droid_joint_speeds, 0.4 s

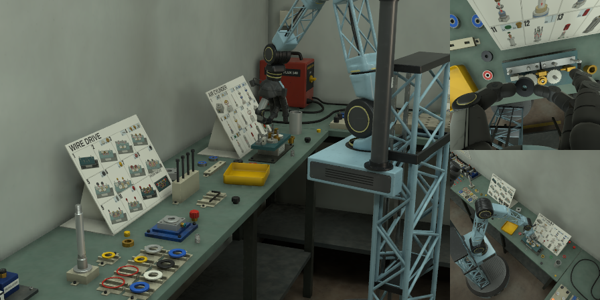R joints 14 12 -4 127 6 33 67, 561 -147 153, 15 0 -99, 0 -100 0, 30, tips 0 -28 158, 30 95 176, 0 25 160, -30 97 175. Torso joints 480. Base. Camera -812 2098 809, 55 -78 -28, -82 -57 -1

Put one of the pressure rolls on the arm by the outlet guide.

[-0.21, 0.19, -0.33, -0.22, -0.07, 0.04, 1.09, 0.90, 0.000, 0.000, 0.000, 0.000, 0.000, 0.000, 0.000, 0.000, 0.000, 0.000, -0.003, 0.002, 0.000, 0.000, 0.000, 0.000]
